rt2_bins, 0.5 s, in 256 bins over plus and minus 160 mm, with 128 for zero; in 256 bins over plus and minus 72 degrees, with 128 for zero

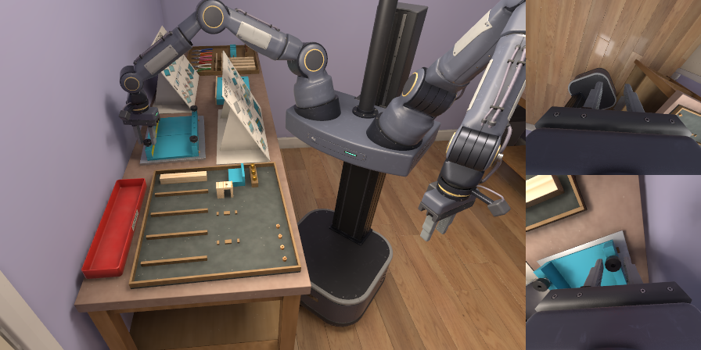R 514 -546 79, 0 0 -100, 57 -82 0, 37. L 378 370 141, 0 0 -100, 91 -42 0, 39. Base. Camera 1025 400 713, -61 -50 -62, -64 77 0

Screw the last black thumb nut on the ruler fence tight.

0 128 128 128 128 128 128 208 128 128 128 128 128 128 164 128 128 128
